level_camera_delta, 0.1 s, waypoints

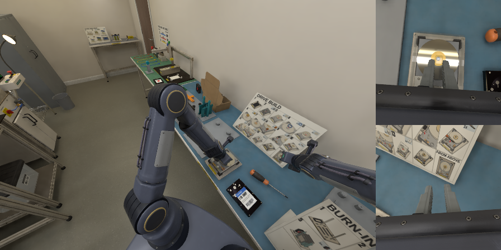R 507 578 325, 30 77 57, 89 -1 -46, 20. L 220 653 380, 49 82 30, 51 0 -86, 13. Camera 736, 0 71 70, 100 0 0

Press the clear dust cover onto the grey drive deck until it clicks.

R500499500 L501514501500500500487
